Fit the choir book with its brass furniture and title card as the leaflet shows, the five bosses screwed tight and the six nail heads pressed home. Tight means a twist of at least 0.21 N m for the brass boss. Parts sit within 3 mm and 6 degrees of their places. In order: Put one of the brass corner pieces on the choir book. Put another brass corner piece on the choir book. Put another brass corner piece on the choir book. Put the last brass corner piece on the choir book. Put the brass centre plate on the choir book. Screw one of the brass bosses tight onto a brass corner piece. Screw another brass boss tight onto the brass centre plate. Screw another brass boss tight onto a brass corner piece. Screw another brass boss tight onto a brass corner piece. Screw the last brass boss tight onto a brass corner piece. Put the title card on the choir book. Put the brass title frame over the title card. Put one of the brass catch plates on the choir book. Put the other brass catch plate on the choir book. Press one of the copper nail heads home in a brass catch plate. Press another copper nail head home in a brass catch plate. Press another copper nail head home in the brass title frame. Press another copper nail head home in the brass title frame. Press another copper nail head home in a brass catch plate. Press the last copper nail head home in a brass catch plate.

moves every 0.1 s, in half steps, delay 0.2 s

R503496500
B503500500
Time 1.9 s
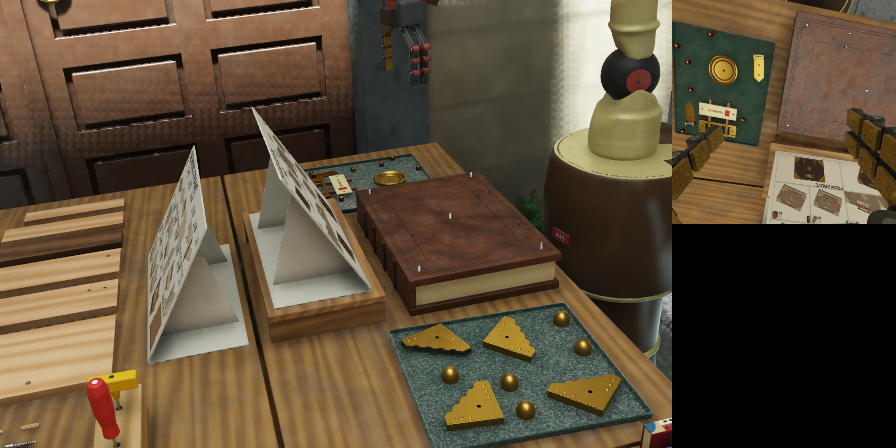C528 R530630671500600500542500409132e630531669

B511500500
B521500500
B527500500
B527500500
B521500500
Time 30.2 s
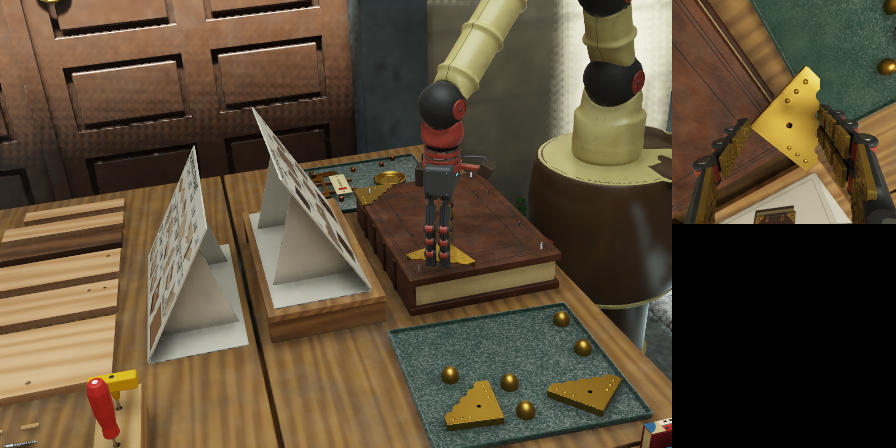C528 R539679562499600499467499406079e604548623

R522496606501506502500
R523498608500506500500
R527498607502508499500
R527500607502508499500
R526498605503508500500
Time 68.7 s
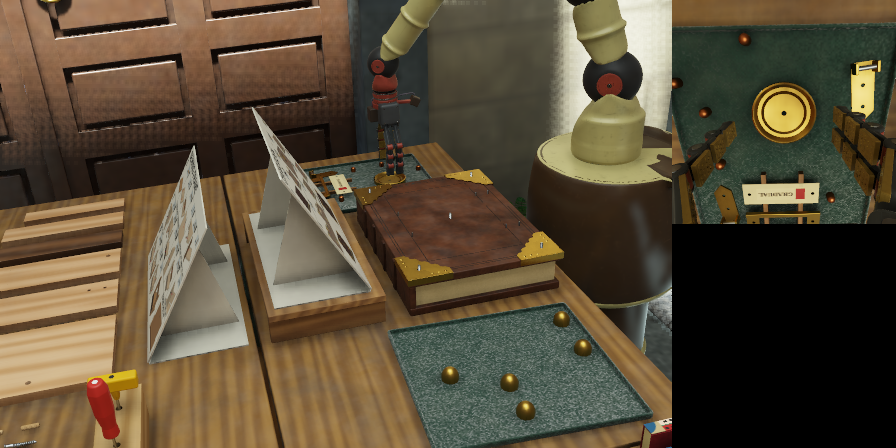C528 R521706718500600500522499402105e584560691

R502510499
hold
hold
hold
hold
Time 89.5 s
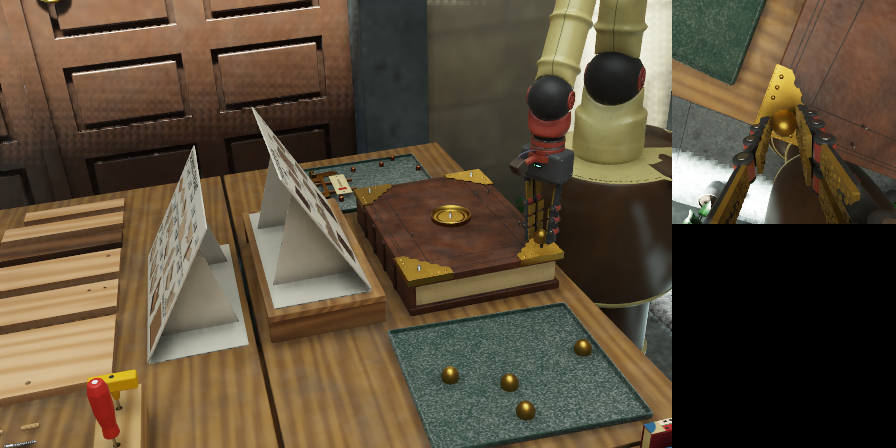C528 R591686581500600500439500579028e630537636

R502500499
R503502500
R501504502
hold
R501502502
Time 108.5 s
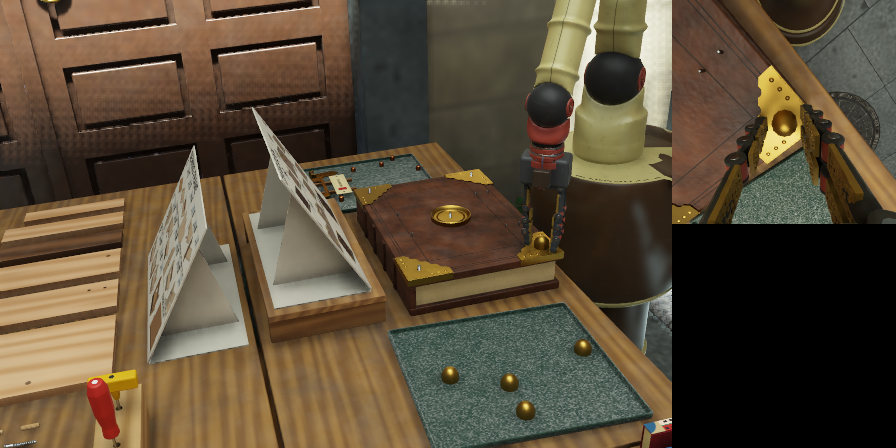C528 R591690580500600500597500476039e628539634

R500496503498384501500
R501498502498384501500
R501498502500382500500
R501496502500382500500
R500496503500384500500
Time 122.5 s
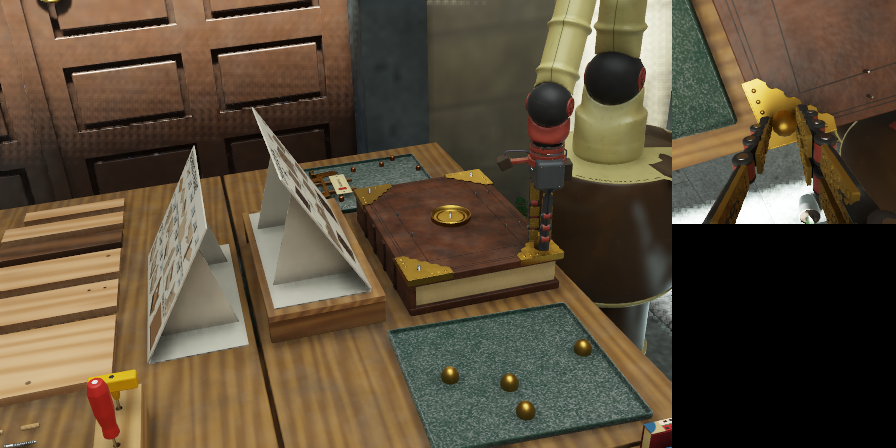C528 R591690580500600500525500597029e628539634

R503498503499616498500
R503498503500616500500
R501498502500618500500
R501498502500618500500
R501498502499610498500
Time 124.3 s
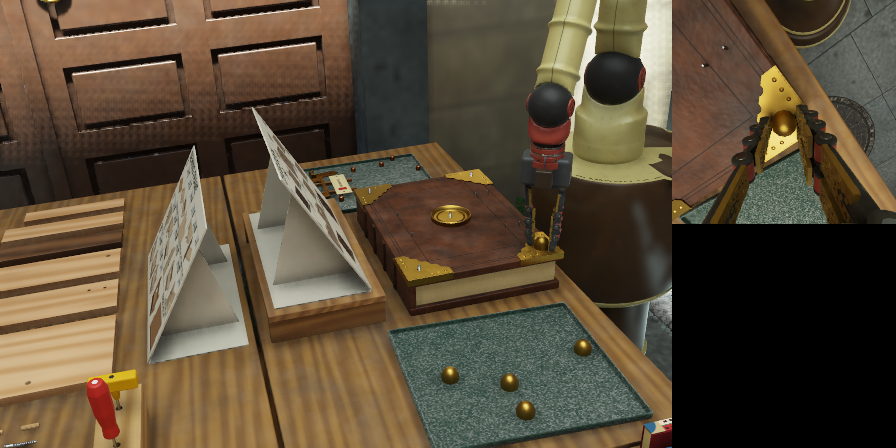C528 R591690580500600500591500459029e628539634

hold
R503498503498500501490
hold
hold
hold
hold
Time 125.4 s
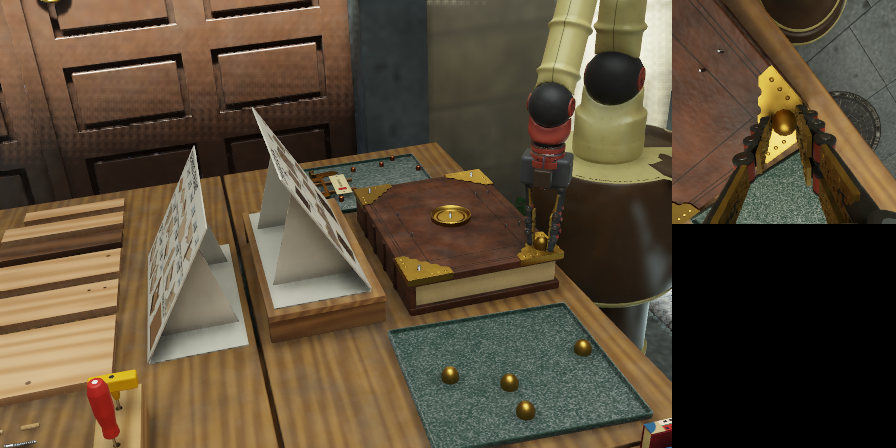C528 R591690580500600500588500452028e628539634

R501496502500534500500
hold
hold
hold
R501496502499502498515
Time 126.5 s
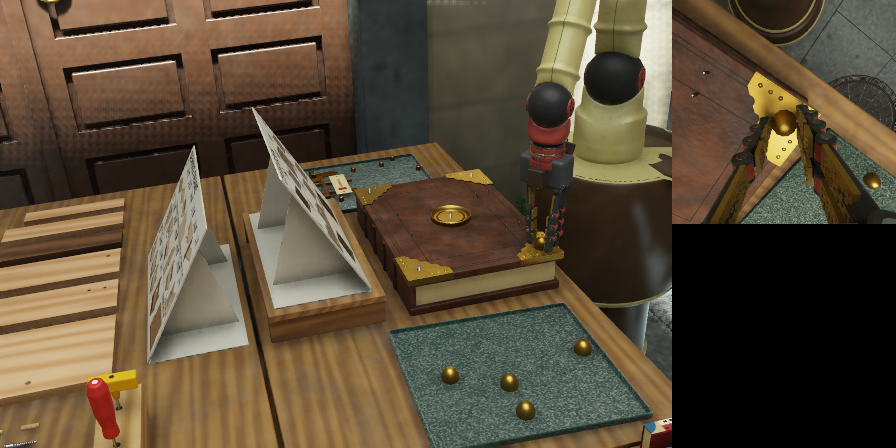C528 R591690580500600500575500434039e628539634

hold
hold
hold
R500486503
R500476503
R501464502498494501500
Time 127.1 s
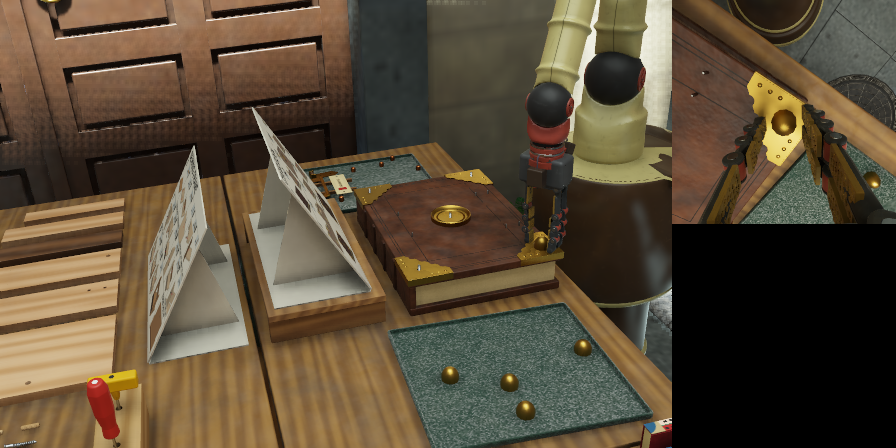C528 R591689580500600500575500434042e628539634

R504458502500486500500
R503456497500474500500
R502458490500466500500
R502466480500462500500
R502474470500460500500
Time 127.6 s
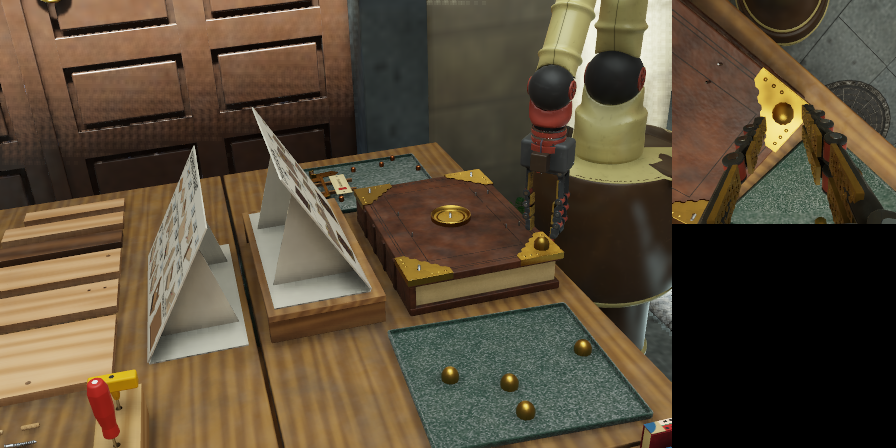C528 R591680579500600500585500447042e632535639

R504486463500460500500
R503492459500460500500
R504496458500460500500
R506498459500462500500
R507498461500462500500
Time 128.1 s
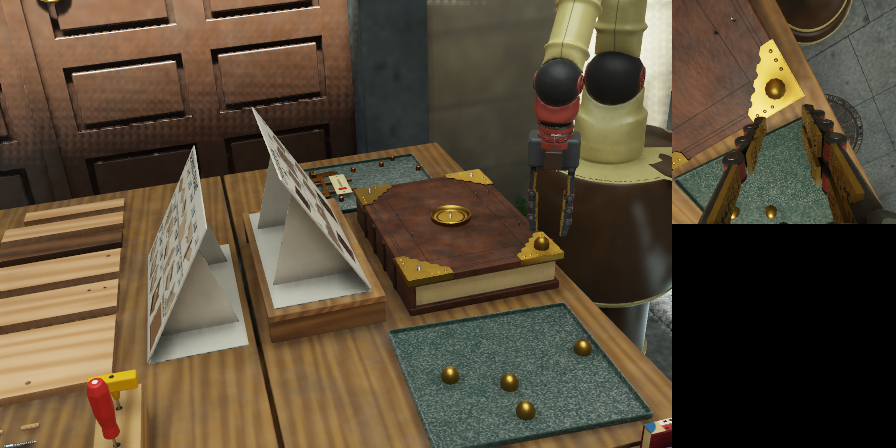C528 R591677569500600500598500480042e631536635

R507496461497460500500
R504498461497460500500
R505500462499460498500
R504498461500460500500
R504498461500462500500
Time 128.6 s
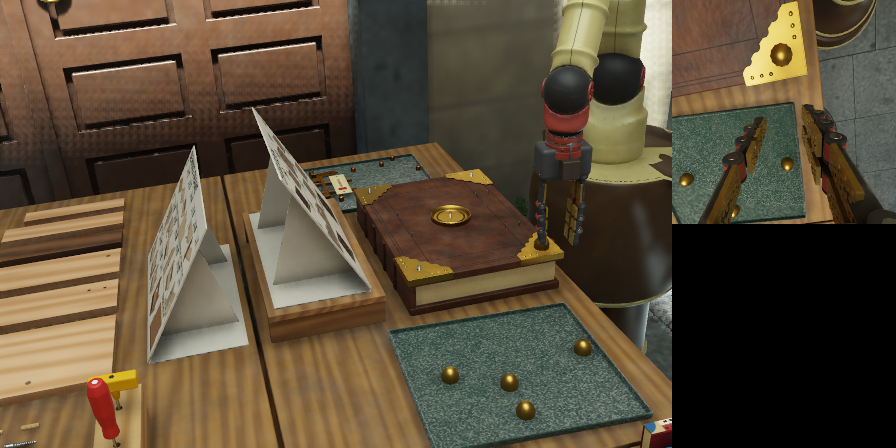C528 R593677558500600500599500515042e630538628

R506498459498462501500
R507500461497460500500
R507498461497460500500
R505498462500460500500
R506498459500460500500
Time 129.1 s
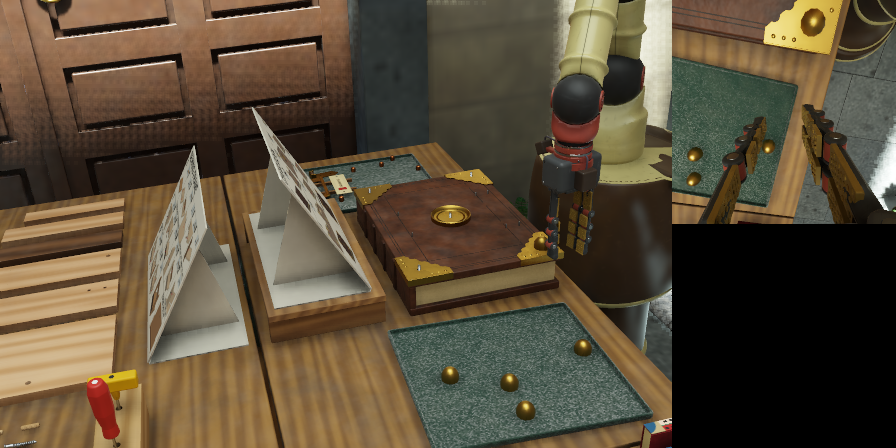C528 R594678546500600500586500551042e628541621

R506500459500460500500
R504500461497462500500
R504498461497462500500
R504498461497460500500
R504502461500460500500
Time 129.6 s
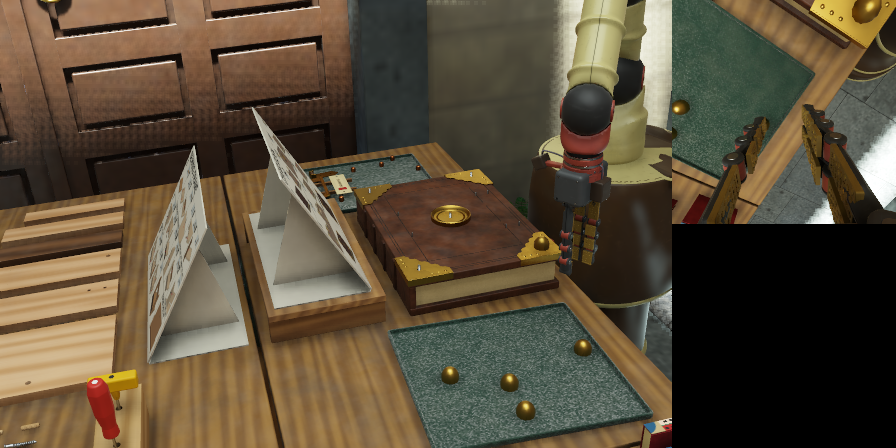C528 R595678535500600500563500577042e627544613

R504506461500460500500
R504512463498462501500
R504518471498462501500
R505526478497460500500
R502532483499460498500
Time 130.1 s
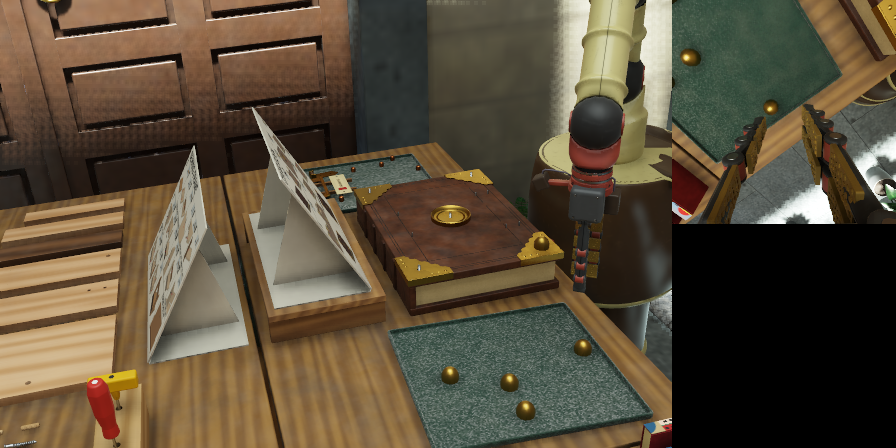C528 R596681526500600501536499593042e626549605

R501534486500460500500
R501536489498460501500
R502536490498460501500
R501536492497462500500
R502536493499464498500
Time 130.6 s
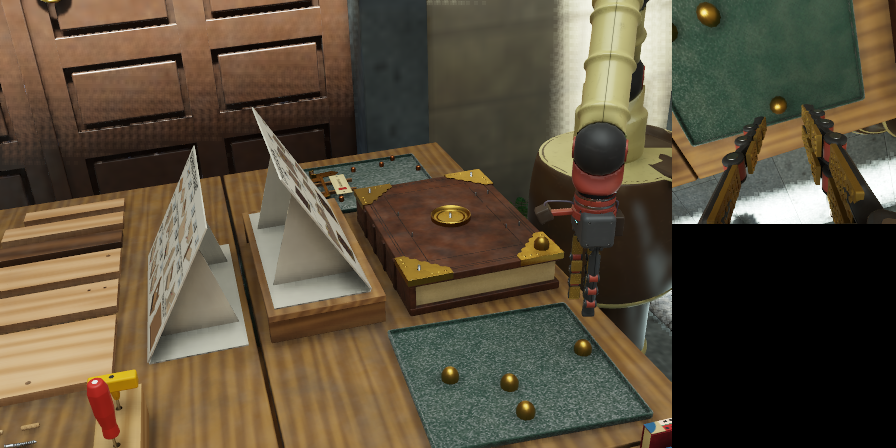C528 R596691522500600501501499600042e625555599

R502536496500472500500
R502532499498482501500
R501526502498492501500
R501520502
hold
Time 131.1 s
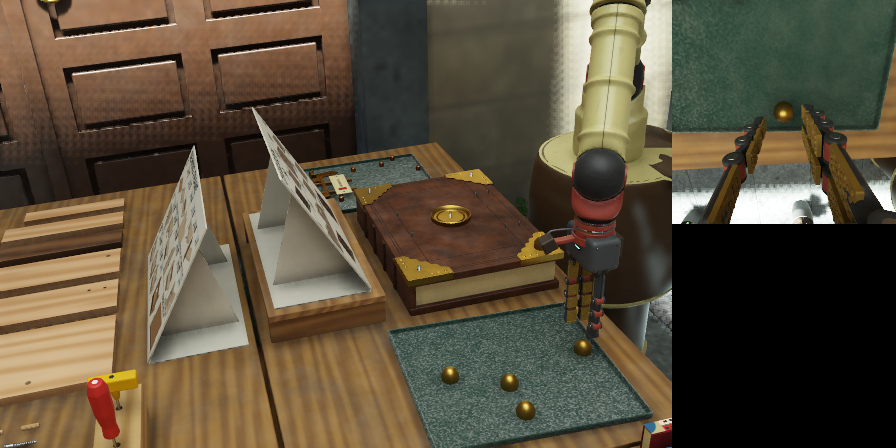C528 R596701521500600501480500598042e623560594

hold
hold
hold
R503514503
R503534503
R504546505
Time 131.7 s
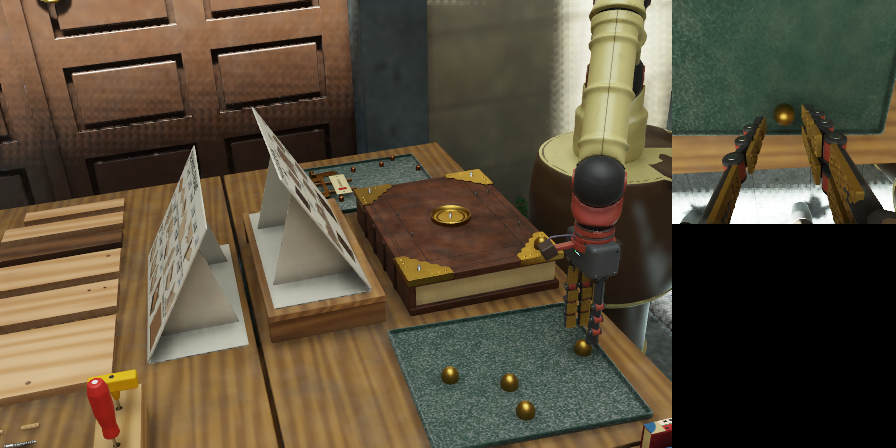C528 R596702520500600500480500598042e623561593

R504540502
R504524505
hold
hold
hold
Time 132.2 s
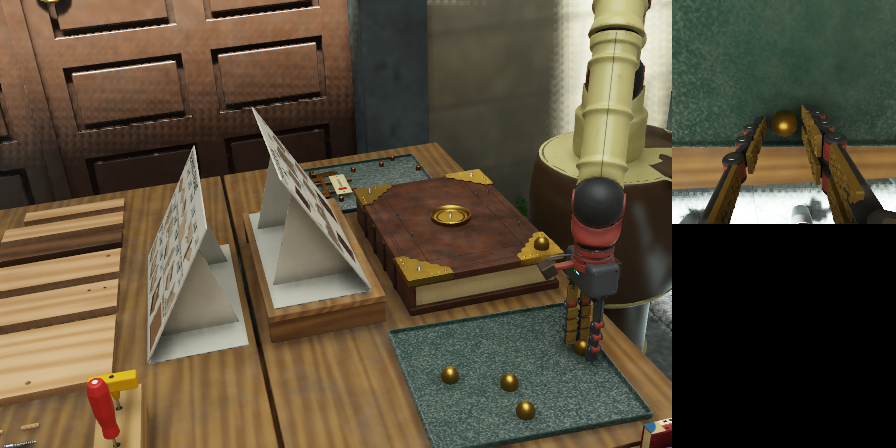C528 R597712520500600500480500598042e622566589

hold
R501494502
R503494503500500500477
R503494503
hold
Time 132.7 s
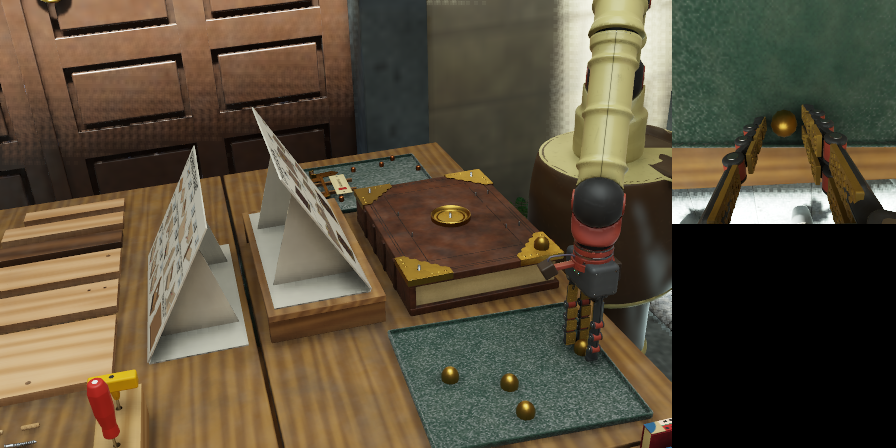C528 R597711520500600500480500598042e622566590

hold
hold
hold
hold
hold
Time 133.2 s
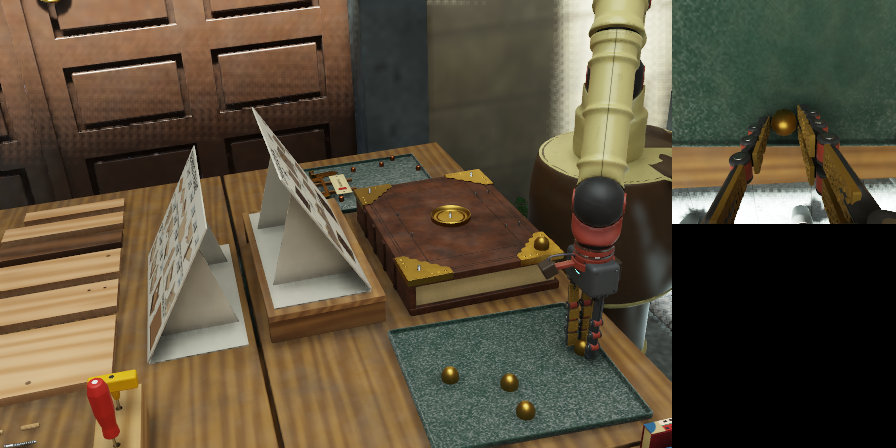C528 R597711520500600500480500598029e622566590

hold
hold
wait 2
R500470503
R498444501
R498412501
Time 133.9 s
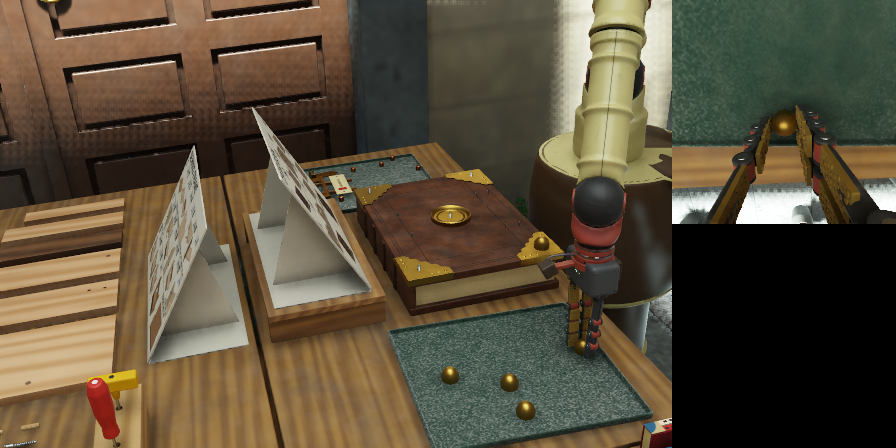C528 R597711521500600500480500598028e622565590

R502402506
R500394503
R498400507
R489414527
R479432553
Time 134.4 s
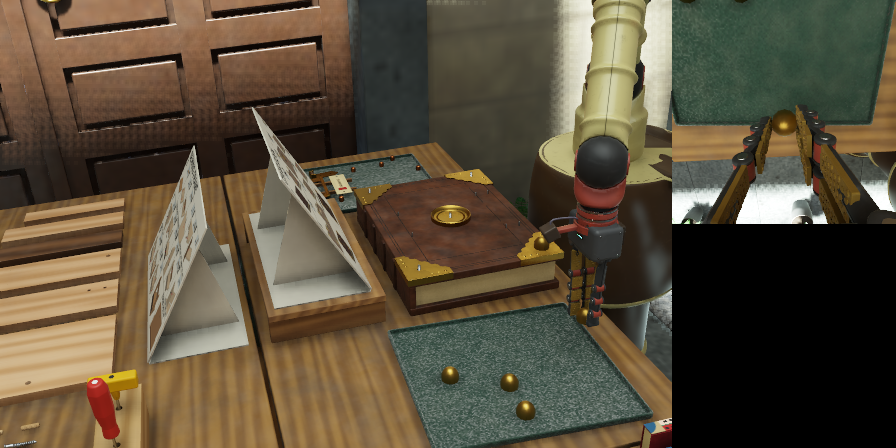C528 R597689521500600500480500598028e625553600

R469462576
R464486589500502500500
R459500592
R456498592
R455498593
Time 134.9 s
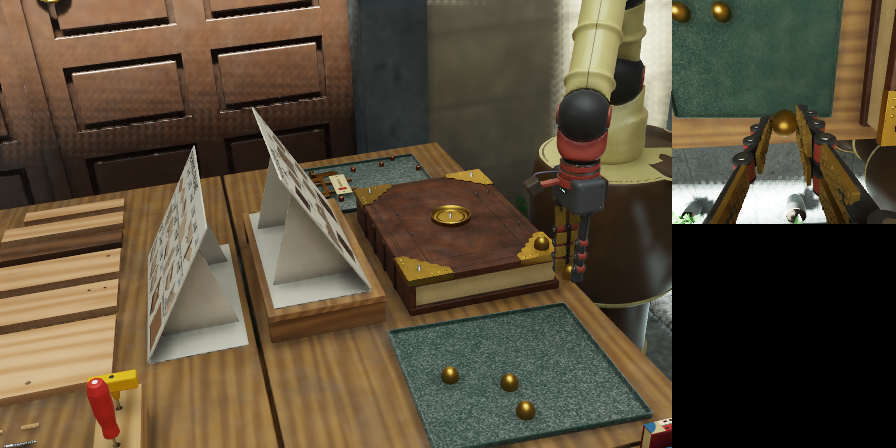C528 R589679539500600499481501598028e625545615

R456498595503502500500
R456496595
R457496597
R459496598
R460496597
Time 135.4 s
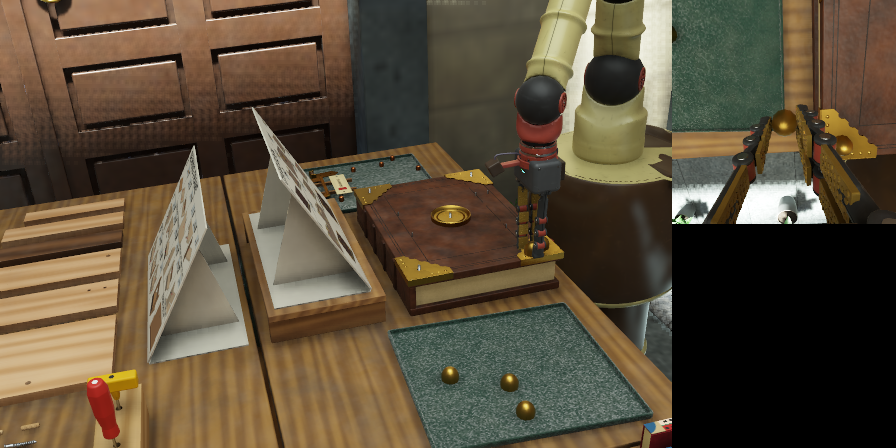C528 R577679562501600500482501598028e623540627

R459496595
R456496595501502502500
R453500595
R452502596
R455502593
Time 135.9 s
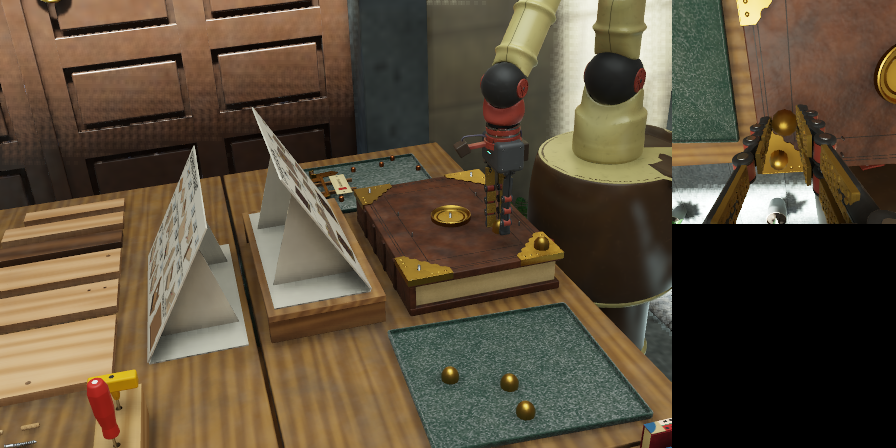C528 R566679586501600499483501598028e622537639

R456498592
R456496592
R456498592503502500500
R461506586
R467516571
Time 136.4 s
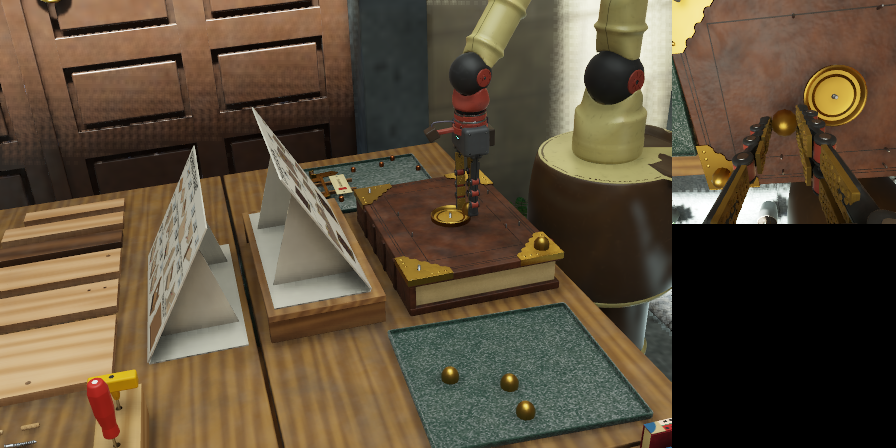C528 R556680607501600499483501598028e619537647

R480530545
R491538520
R499528506
hold
hold
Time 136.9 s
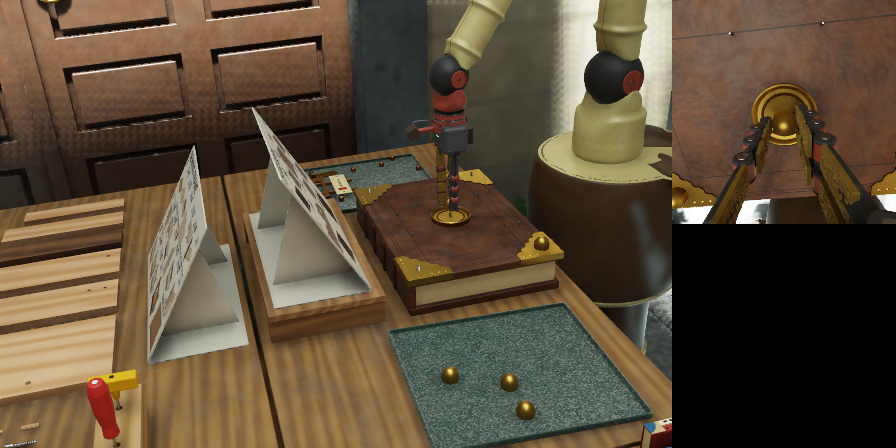C528 R550687619501600500483500599028e613540648

R503494503498500501500
hold
R500498503
hold
hold
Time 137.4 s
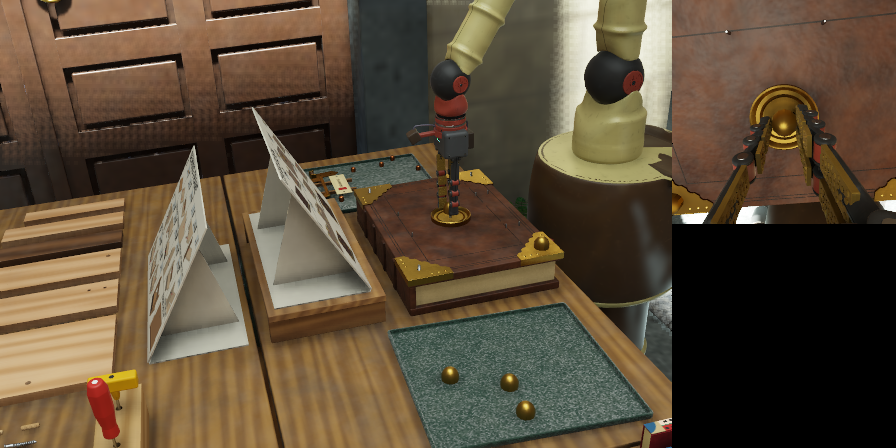C528 R550687619500600500483500599028e613539648

hold
R503498503
R503502503
R501504502
hold
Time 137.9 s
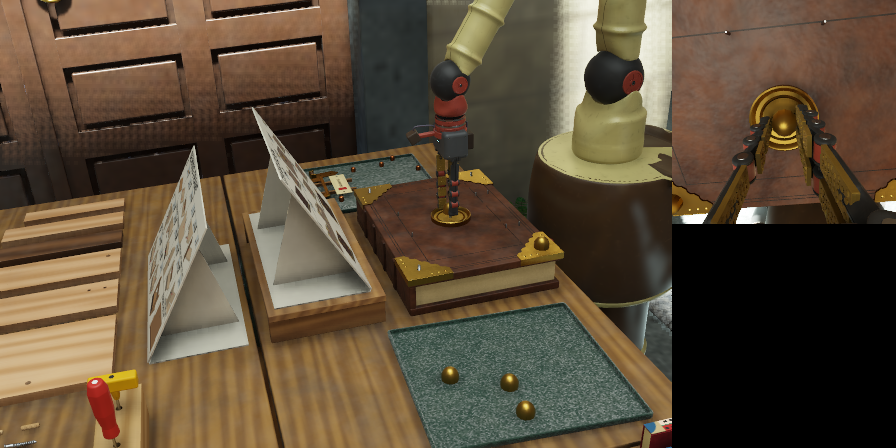C528 R550688619500600500483500599028e613540648

R501502502
R503502503
R503504503
R503504503
hold
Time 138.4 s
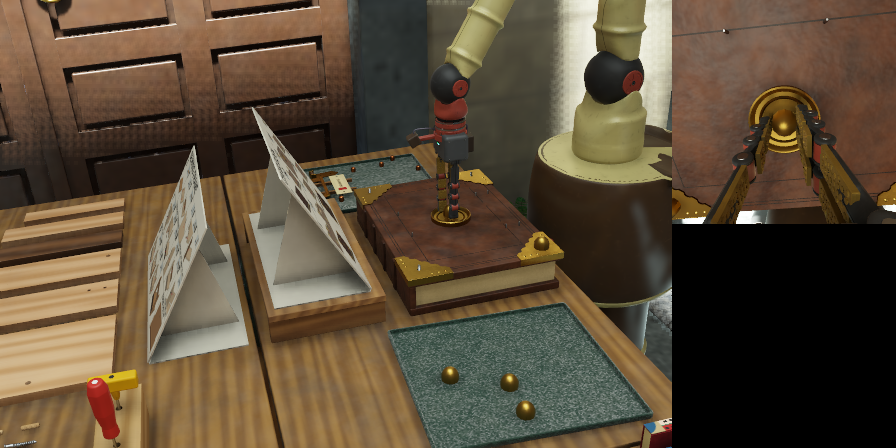C528 R550690619500600500483500599028e612540647

R503500503
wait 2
R501500502500542500500
R501500502500586500500
R501500502500608500500
R503500503500610500500
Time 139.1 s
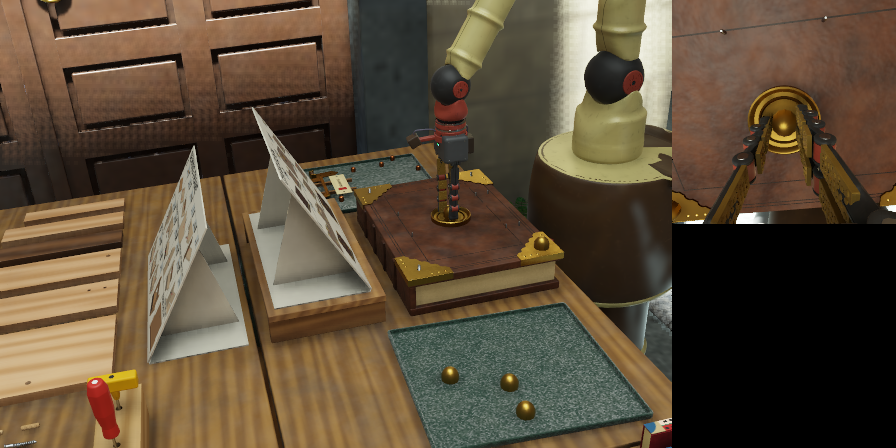C528 R550690619500600500502500600028e612540647

R503500503500612500500
R501500504500612500500
R501500504499610498500
R501500504499610498500
R503500503500612500500
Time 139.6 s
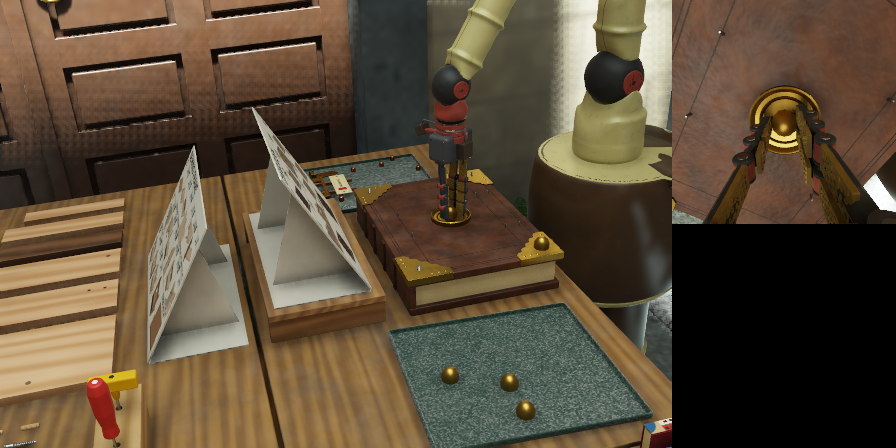C528 R550690619500600500583500556028e612540647

R504500505500612500500
R504500505499610498500
R504500505499610498500
R504500505499612498500
R504500502499612498500
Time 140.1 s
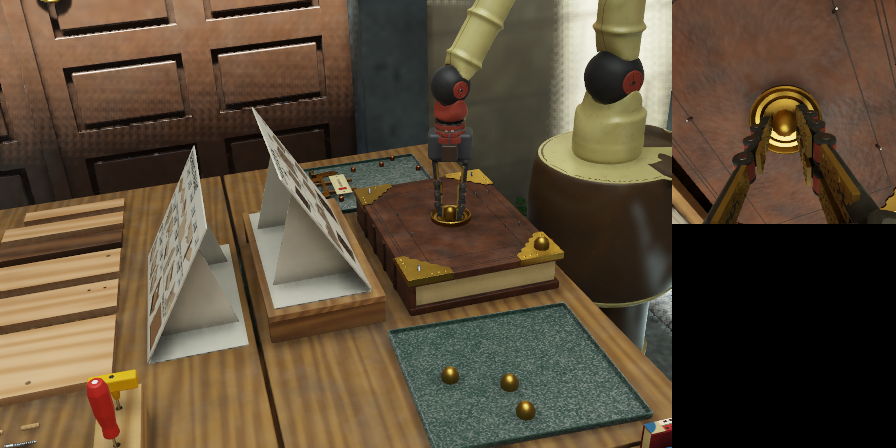C528 R549690619499600499593500464028e612540647

R504500502499610498500
R504500502499610498500
R504500502499610498500
R504498502499610498500
R504498502499610498500
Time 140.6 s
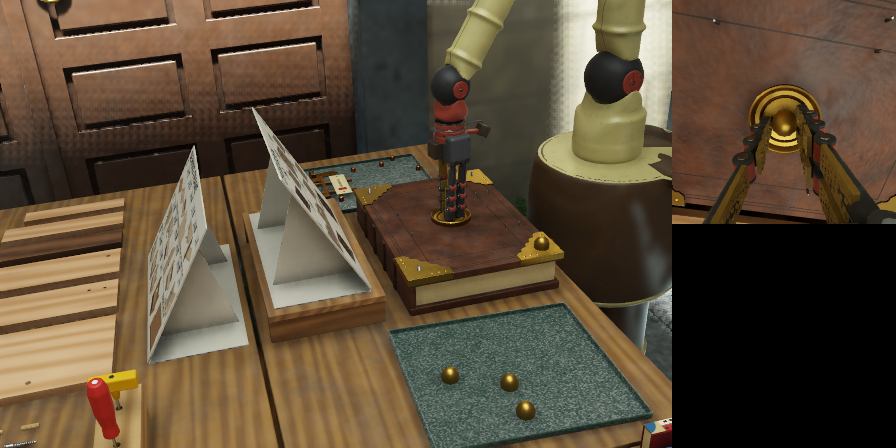C528 R549690620499600500523500403028e612540647

R506498501499610498500
R506498501498610501500
R504498499498612501500
R503498500497612500500
R502498499497610500500
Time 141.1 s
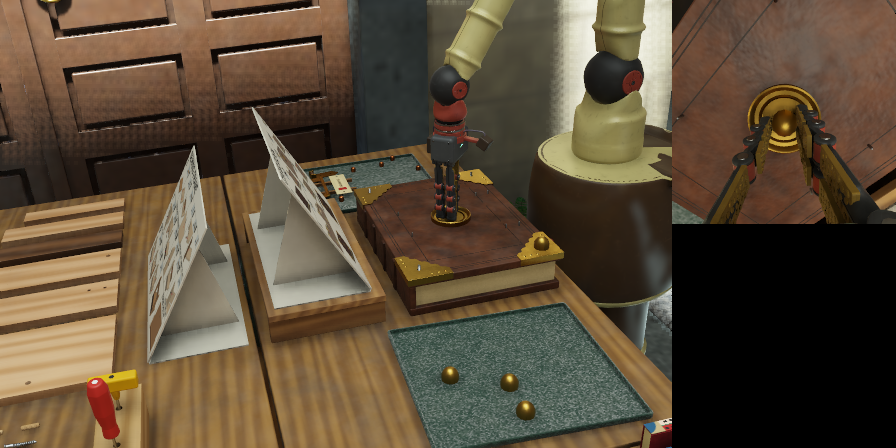C528 R550690620499600501426500433028e612540647

R502500499498610501500
R502500499500610500500
R500498500500610500500
R501498502498610501500
R501498502498610501500
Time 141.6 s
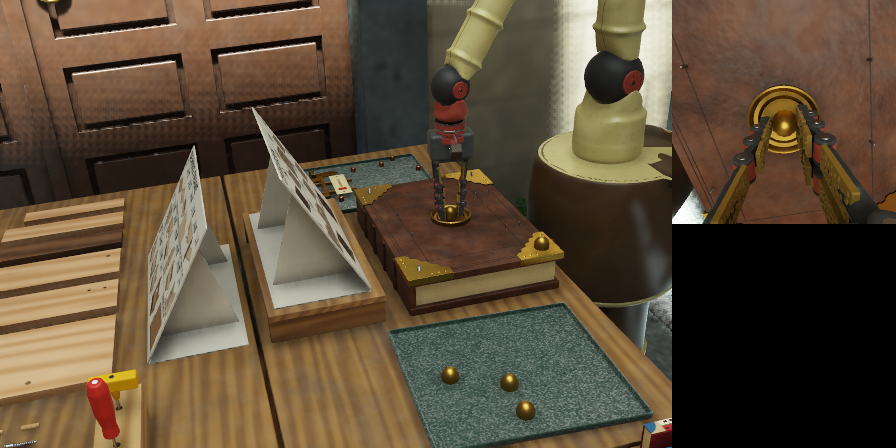C528 R550690620500600501401500513028e611541647

R501500502500602500500
R501500502500566500500
R501498502500528500500
hold
hold
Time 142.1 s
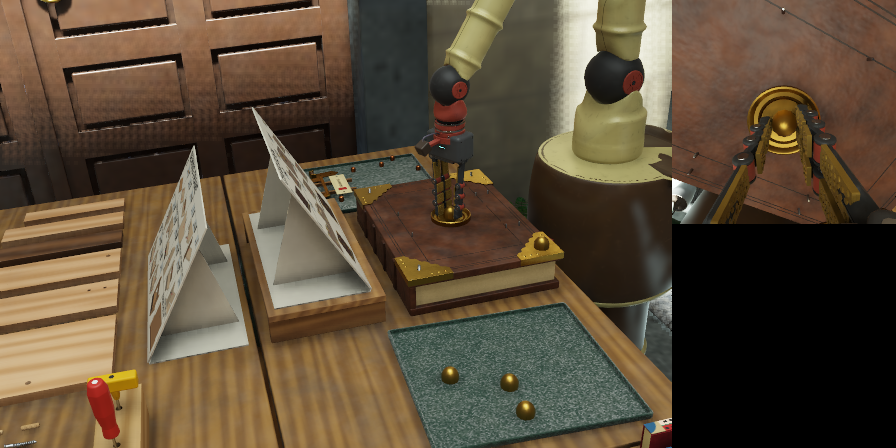C528 R550690619500600500438500579028e612540647

hold
R501496502500500500515
R501496502500500500508
hold
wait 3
R501496504500496500500
